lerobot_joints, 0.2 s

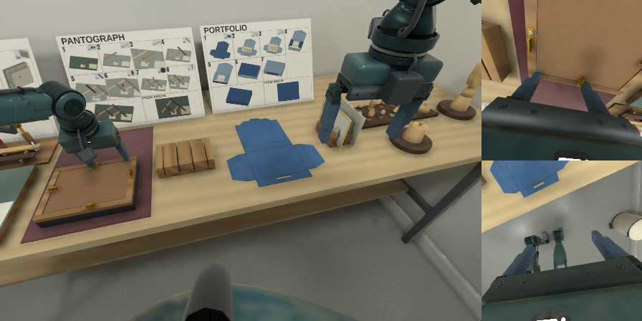R joints -33 133 45 114 -57 79 -131, 392 -234 256, 0 0 -100, 0 -100 0, 110. L joints 99 42 -119 77 92 -59 -136, 591 305 56, 23 4 -97, -15 99 0, 80. Torso joints 341. Base. Camera 111 -8 489, 71 -7 -70, -10 -99 0
{"right_j1.pos": -33.4, "right_j2.pos": 133.0, "right_j3.pos": 45.1, "right_j4.pos": 113.8, "right_j5.pos": -56.7, "right_j6.pos": 79.1, "right_j7.pos": -131.3, "right_grip.pos": 100, "left_j1.pos": 98.7, "left_j2.pos": 42.3, "left_j3.pos": -118.8, "left_j4.pos": 76.9, "left_j5.pos": 91.9, "left_j6.pos": -59.3, "left_j7.pos": -136.2, "left_grip.pos": 73, "t1.pos": 340.6, "forward.pos": 0.0, "left.pos": 0.0, "turn_left.pos": 0.0}

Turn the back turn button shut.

{"right_j1.pos": -33.4, "right_j2.pos": 133.0, "right_j3.pos": 45.1, "right_j4.pos": 113.8, "right_j5.pos": -56.7, "right_j6.pos": 79.1, "right_j7.pos": -131.3, "right_grip.pos": 100, "left_j1.pos": 100.4, "left_j2.pos": 43.6, "left_j3.pos": -118.6, "left_j4.pos": 81.4, "left_j5.pos": 91.3, "left_j6.pos": -60.8, "left_j7.pos": -133.2, "left_grip.pos": 73, "t1.pos": 340.6, "forward.pos": -0.1, "left.pos": 0.2, "turn_left.pos": 0.0}
